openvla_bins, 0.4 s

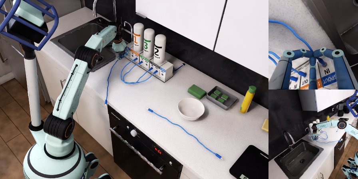R -84 -221 1808, 13 61 78, 41 -75 52, 2, tips 0 -10 134, 10 3 133, -7 2 132. Base. Camera 2080, 0 -71 -71

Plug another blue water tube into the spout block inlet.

127 127 124 114 129 149 0 128 128 128 128 128 128 128 128 128 128 128 128
